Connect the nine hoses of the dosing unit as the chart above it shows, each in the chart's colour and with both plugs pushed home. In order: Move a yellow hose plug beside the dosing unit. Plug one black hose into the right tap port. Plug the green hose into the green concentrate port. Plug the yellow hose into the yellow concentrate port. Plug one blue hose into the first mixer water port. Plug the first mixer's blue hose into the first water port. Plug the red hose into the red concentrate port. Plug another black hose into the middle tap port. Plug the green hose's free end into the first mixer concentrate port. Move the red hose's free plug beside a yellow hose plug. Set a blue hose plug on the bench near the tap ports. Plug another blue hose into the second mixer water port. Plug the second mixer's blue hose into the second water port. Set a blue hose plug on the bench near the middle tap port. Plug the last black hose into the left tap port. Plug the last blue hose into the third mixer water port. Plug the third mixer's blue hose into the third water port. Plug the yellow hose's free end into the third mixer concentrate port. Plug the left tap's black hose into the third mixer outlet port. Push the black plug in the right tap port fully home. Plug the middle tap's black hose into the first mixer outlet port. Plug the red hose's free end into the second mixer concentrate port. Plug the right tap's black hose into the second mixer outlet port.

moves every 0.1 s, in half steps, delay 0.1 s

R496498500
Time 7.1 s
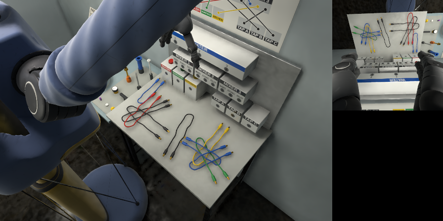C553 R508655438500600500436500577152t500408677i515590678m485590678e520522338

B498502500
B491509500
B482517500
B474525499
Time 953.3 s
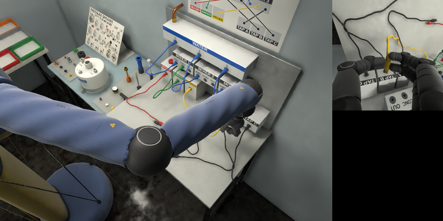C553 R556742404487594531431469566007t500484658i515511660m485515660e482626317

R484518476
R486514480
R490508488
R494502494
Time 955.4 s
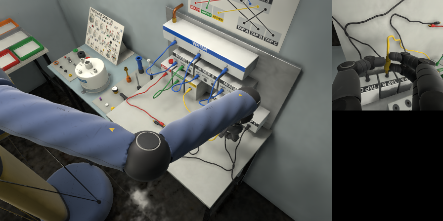C553 R555746401486594531432469566006t500484658i515511660m485515660e481628315

R525490528
R527488529e519500562
R527490527
R525488530
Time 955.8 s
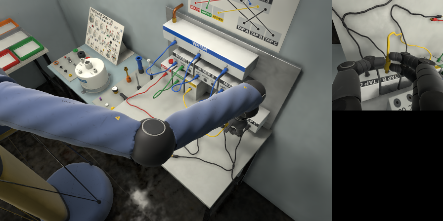C553 R561745407486594531432468566006t500484658i515511660m485515660e483628324

R521488532
R517486534500502500500
R511484536
R505482538
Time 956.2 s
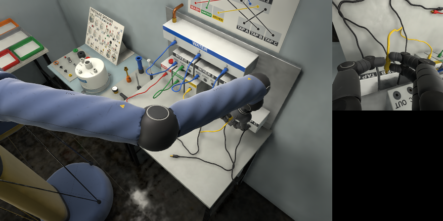C553 R566743414486594531432468566006t500484658i515511660m485515660e486628334

R499480540
R495478538
R491478536
R487480538
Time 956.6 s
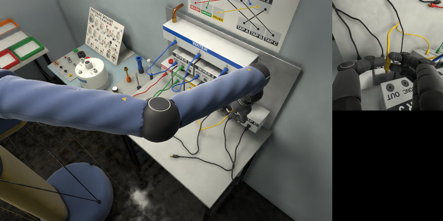C553 R567740422486594531432468566006t500484658i515511660m485515660e487627340

R485482538
R483484538
R481486536
R481488532500498500500
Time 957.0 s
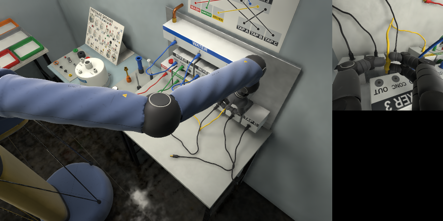C553 R564737430486594531432468566006t500484658i515511660m485515660e488626343

R482490524
R484492518500498500500
R488494514
hold
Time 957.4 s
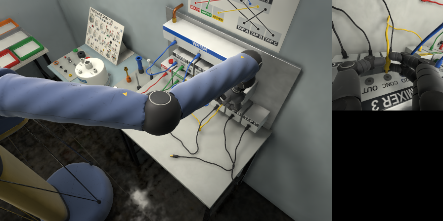C553 R561736435486594531431468565006t500484658i515511660m485515660e488626344

hold
R496496500
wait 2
R498496504
R500496506500498498500
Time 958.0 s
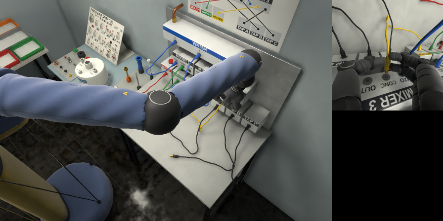C553 R561736436486594531431468565006t500484658i515511660m485515660e488626345

R502496508
R504496510
R504496510
R504496506
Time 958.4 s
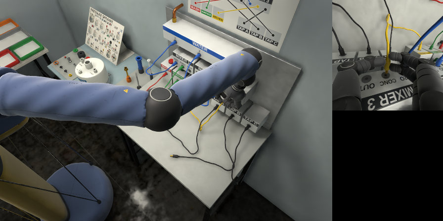C553 R562736438486594531430469565006t500484658i515511660m485515660e488626347

hold
hold
hold
hold
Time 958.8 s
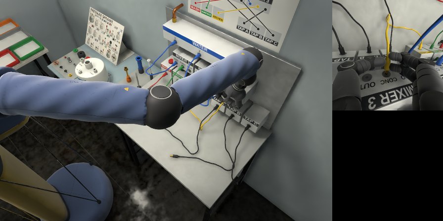C553 R563736438486594531431469565006t500484658i515511660m485515660e488626349

hold
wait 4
R498496502
hold
R498494502
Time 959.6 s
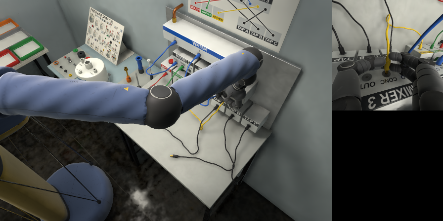C553 R563736438486594531431469565006t500484658i515511660m485515660e489626349

R500494502
R500496504
R502496506
R496496500
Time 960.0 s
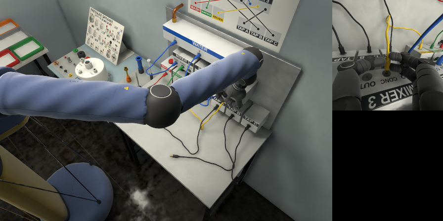C553 R564736438486594531431469565006t500484658i515511660m485515660e489626350

hold
hold
hold
hold
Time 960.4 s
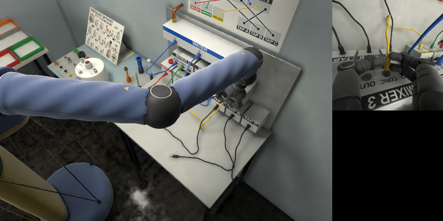C553 R564736439486594531431469565006t500484658i515511660m485515659e489626350

hold
hold
R496494500
hold
hold
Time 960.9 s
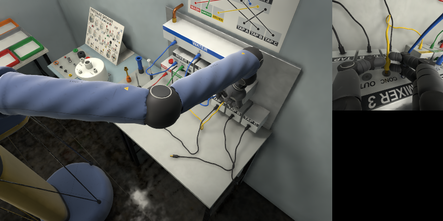C553 R564735439486594531431469565006t500484658i515511660m485515659e489626350

hold
hold
hold
R494496498
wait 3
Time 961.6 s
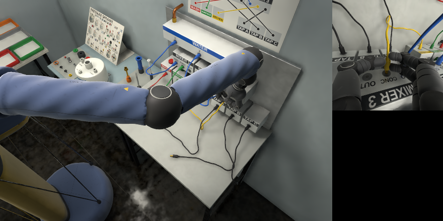C553 R564735438486594531431469565006t500484658i515511660m485515660e489626349

R496496502
hold
R496494502
hold
R498496502
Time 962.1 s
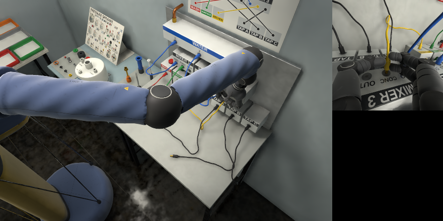C553 R564735439486594531431469565006t500484658i515511660m485515660e489626349

R500496502
R500496504
R500496504
R500496504
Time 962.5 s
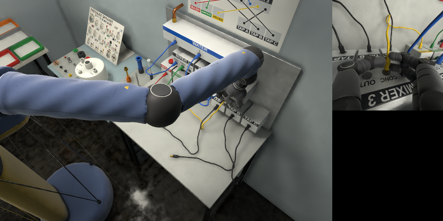C553 R564735439486594531431469565006t500484658i515511660m485514659e489626351

R502496506
R502496506
R496496500
hold
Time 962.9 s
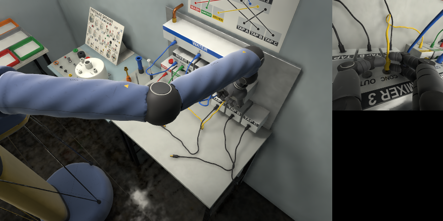C553 R565735439486594531431469565006t500484658i515511660m485515660e489626352

hold
hold
hold
hold
hold
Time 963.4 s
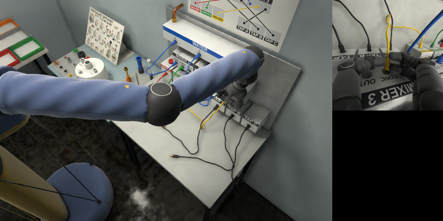C553 R565735439486594531431469565006t500484658i515511660m485515659e489626352

R496496502
hold
R498496504
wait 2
R498496502
hold
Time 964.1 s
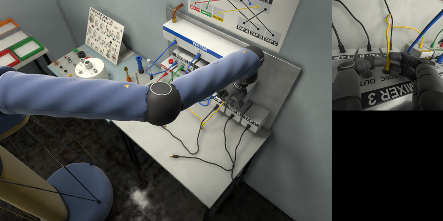C553 R565735440486594531431469565006t500484658i515511660m485515659e489626352

R498494504
hold
hold
hold
hold
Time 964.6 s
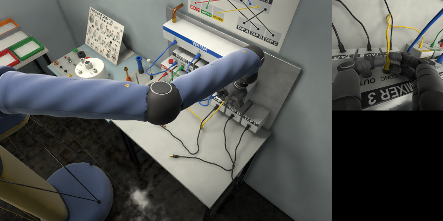C553 R565735440486594531431469565006t500484658i515511660m485514659e489626353

hold
R496496500t500507497i500493497
Rt500504498i500497498m500497499
R498496502t500498500i500504499m500502500
Rt500495501i500508500m500505501
Rt500495501i500508500
Rt500496501m500504501
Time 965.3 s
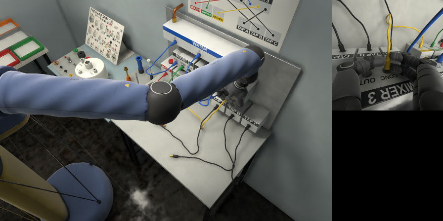C553 R565735440486594531430469565011t500482658i515514659m485516660e489626353

R494496500m500502500
hold
hold
Rt500501500
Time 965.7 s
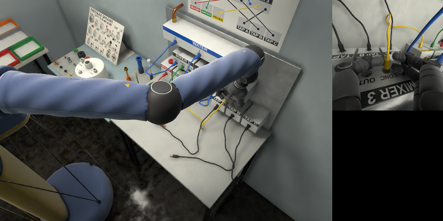C553 R565735440486594531431469565019t500478659i515520660m485520660e489626353

hold
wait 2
R494498498502502500500
R492498498502506500500
R492498496502508500500
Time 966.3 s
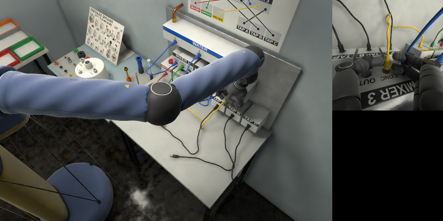C553 R565735440487594531431468565018t500479659i515520660m485520660e489626352

R492498498502508500500
R492500498504506500500
R492498500504506500500
hold
